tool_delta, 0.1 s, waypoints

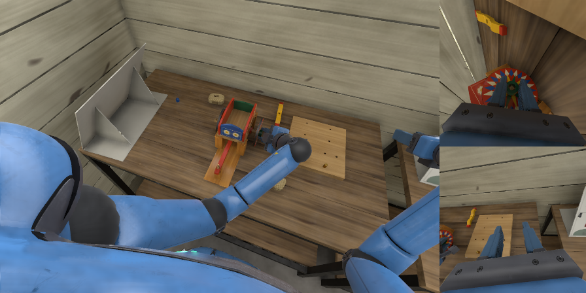R 526 435 338, 16 57 80, 98 0 -19, 42. L 178 623 495, -24 61 75, -25 71 -66, 27. Base. Head 21 55. Camera 691, 0 82 57, 100 0 0

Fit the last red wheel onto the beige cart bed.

R500500500500500500500 L491500505500501500473 B500500500 E498500
